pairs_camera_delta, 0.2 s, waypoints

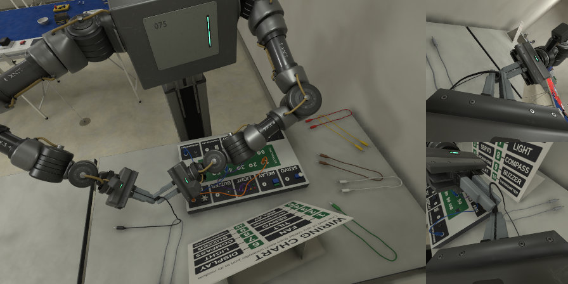R -194 181 699, 79 45 41, -18 82 -55, 2. L -166 171 680, -84 54 7, -55 -84 -2, 11. Base. Camera 831, -6 -57 -82

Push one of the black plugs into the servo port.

R: position x=+0 y=+0 z=+0 grip=+20 | L: position x=+0 y=+0 z=+0 rotation rx=-0.1 ry=+0.0 rz=-0.1 grip=-11 | base forward=+0 left=+0 turn_left=+0.0
